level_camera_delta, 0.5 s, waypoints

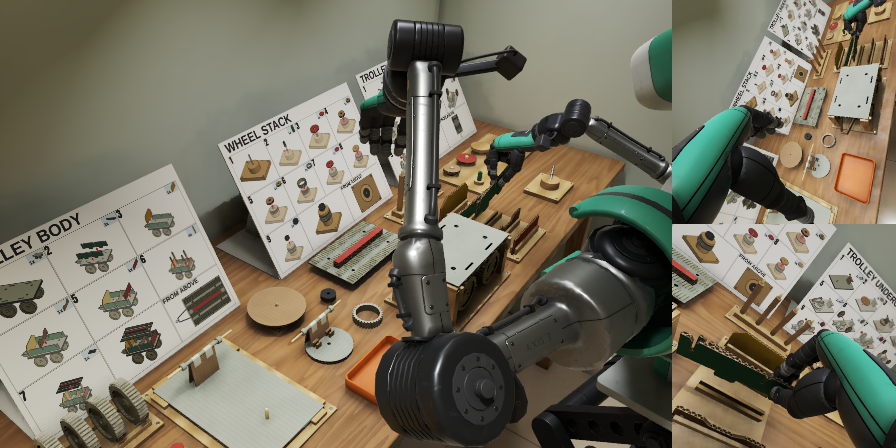R 365 695 1230, -11 99 9, -78 -14 61, 0, tips 15 37 124, 25 51 126, 6 53 125, -10 40 62, -21 39 56. L 91 398 732, 0 100 0, 13 0 -99, 96, tips 15 12 123, 21 -106 124, 4 -106 125, -13 -107 122, -28 -104 102. Base. Camera 812, 0 55 83, 100 -1 0

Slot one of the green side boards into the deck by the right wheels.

R439453434493500491499t501507498i499496499m500498499r500500498l500501498 L500500500 B500500500
